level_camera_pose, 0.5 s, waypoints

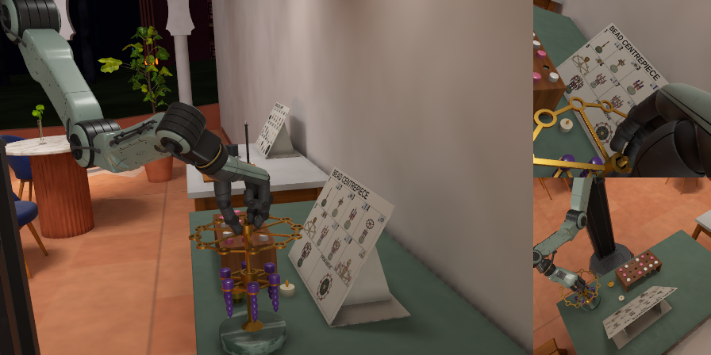R -60 330 991, 6 99 10, 74 -11 66, 24, tips 20 37 148, 31 79 149, 8 80 150, -13 51 69. Camera 594, -1 23 97, 100 5 0
R485583498506599510574489566024t500500500i500500500m500500500r500500500

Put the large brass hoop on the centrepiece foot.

R485583498506599510574489567047t500483500i500506501m500506500r500498510
